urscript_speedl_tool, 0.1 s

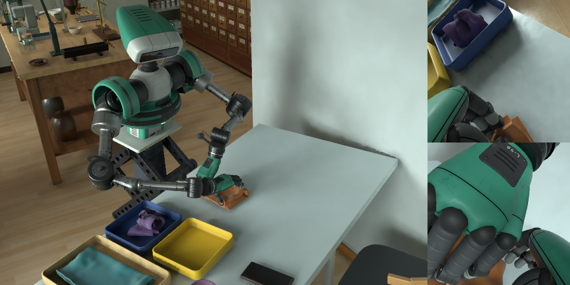R 0 1031 1502, 33 89 32, 64 -46 62, 76, tips 15 1 125, 21 92 125, 4 92 125, -13 92 122, -27 94 107. L -80 1035 1558, 12 99 12, 69 -17 70, 0, tips 16 -44 122, 20 -57 125, 3 -54 125, -12 -51 122, -27 -53 109. Base. Camera 1075, -3 47 88, 100 6 0

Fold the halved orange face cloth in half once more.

speedl(in_tool([0.000, 0.000, 0.000, 0.00, 0.00, 0.00]), a=5) # right
rq_move(52) # right
set_thumb([-0.001, 0.004, -0.011]) # right
set_index([0.000, 0.000, 0.000]) # right
set_middle([0.000, 0.000, 0.000]) # right
set_ring([0.000, 0.000, 0.000]) # right
set_little([0.000, 0.000, 0.000]) # right
speedl(in_tool([-0.001, -0.018, -0.006, -0.13, 0.02, 0.00]), a=5) # left
rq_move(255) # left
set_thumb([0.000, 0.000, 0.000]) # left
set_index([0.000, 0.000, 0.000]) # left
set_middle([0.000, 0.000, 0.000]) # left
set_ring([0.000, 0.000, 0.000]) # left
set_little([0.000, 0.000, 0.000]) # left
set_base([0.000, 0.000, 0.00])
